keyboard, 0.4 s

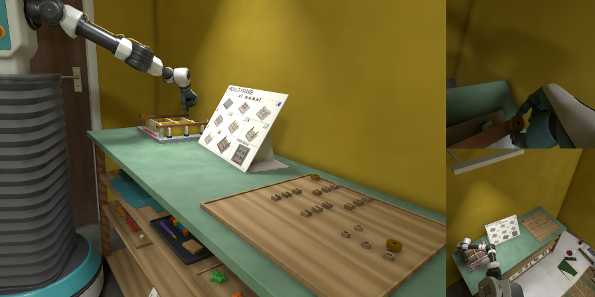R -195 249 1635, -1 100 -1, 26 1 97, 10, tips 14 29 124, 17 65 126, 7 44 72, -10 40 64, -21 39 57. Base. Camera 1126, 1 27 96, 100 -5 0

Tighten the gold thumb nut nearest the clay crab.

> e29 x10 thumb 1 1 -1 index 1 -1 -1 middle 0 0 -5 ring 0 0 -5 little 0 1 -3
